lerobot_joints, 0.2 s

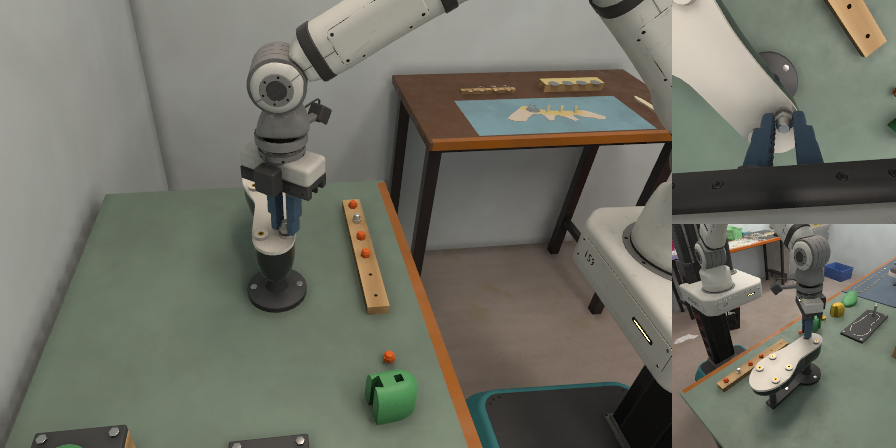R joints 4 40 83 -1 57 -59, 674 -49 939, 0 -1 -100, -82 57 0, 17. Torso joints 480. Camera 666 557 1404, -9 -79 -61, -100 9 2
{"j1.pos": 4.3, "j2.pos": 39.9, "j3.pos": 83.3, "j4.pos": -0.7, "j5.pos": 56.9, "j6.pos": -59.3, "grip.pos": 15, "t1.pos": 480.0}

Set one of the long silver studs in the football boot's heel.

{"j1.pos": 4.2, "j2.pos": 40.1, "j3.pos": 83.1, "j4.pos": -0.8, "j5.pos": 56.7, "j6.pos": -29.0, "grip.pos": 0, "t1.pos": 479.9}
